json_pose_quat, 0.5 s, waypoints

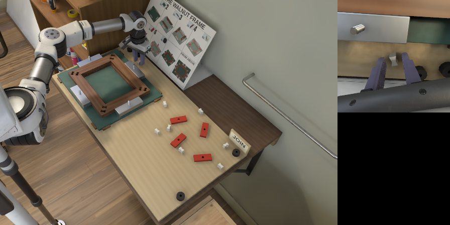R 815 296 40, 1 0 -100, -33 95 -1, 30. Base. Camera 260 -658 1028, 39 49 -78, 82 -58 5
{"arm": {"position": [0.815, 0.296, 0.040], "rotation": [0.003, -0.165, 0.986, -0.003], "gripper": 0.030}, "base": [0.000, 0.000, 0.000]}

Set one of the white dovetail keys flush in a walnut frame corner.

{"arm": {"position": [0.815, 0.296, 0.042], "gripper": 0.000}}
